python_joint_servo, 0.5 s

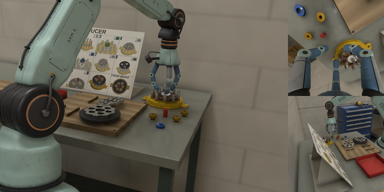R joints 43 22 84 8 66 -51, 388 -352 93, 0 0 -100, 100 9 0, 46, tips 0 -31 146, 27 16 147, -27 16 147. Torso joints 154. Base. Camera -703 -244 409, 95 -3 -31, -1 -100 6
arm.servo_j([0.748, 0.385, 1.461, 0.146, 1.158, -0.887])
arm.gripper.move(0.046)
arm.move_thumb(0.000, -0.031, 0.146)
arm.move_index(0.027, 0.016, 0.147)
arm.move_middle(-0.027, 0.016, 0.147)
torso.move(0.154)
base.move(0.000, 0.000, 0.000)

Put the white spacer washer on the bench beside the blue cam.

arm.servo_j([0.670, 0.587, 1.046, 0.128, 1.352, -0.773])
